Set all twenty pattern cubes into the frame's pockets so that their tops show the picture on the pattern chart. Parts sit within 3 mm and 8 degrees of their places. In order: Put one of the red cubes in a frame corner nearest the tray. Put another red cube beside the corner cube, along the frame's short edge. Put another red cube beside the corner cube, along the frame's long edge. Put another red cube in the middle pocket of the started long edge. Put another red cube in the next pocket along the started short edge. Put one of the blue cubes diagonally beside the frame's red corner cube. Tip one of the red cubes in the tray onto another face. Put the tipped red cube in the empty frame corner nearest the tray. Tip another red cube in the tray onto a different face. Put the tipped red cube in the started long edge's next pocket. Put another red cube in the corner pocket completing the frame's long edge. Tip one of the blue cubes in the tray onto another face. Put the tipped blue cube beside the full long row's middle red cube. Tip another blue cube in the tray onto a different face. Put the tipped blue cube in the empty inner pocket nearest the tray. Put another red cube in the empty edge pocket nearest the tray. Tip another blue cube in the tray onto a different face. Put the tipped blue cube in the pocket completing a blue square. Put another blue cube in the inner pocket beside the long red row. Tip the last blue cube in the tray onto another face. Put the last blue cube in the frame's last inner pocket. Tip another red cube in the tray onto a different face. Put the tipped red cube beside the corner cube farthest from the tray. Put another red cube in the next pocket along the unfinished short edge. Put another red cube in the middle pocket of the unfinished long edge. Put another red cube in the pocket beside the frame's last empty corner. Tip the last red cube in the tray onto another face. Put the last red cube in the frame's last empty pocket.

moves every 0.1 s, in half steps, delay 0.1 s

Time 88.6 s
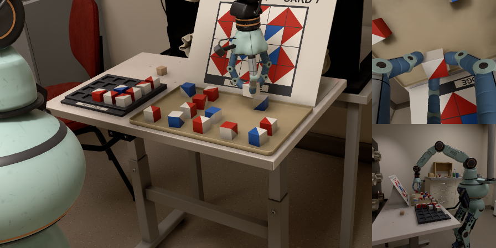C527 R525628548500600500497500600035t500474647i521512647m478513646e473504513

R381490546t500505498
R381492546500498502500
R384494544500496502500
R383496546500496500500
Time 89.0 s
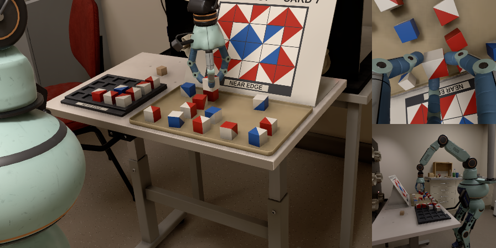C527 R500625558500600500496500600034t500475646i522512647m478513646e460494520

R383498546500494500500
R384498544500494502500
R383498546500494502500
R383502546500492502500
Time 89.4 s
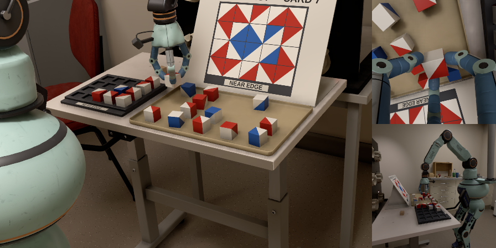C527 R474624568501600500492500600034t500475646i522512647m478513646e447490526

R383504546500492502500
R384506544500492502500
R383508546500492502500
R383510546502492502500
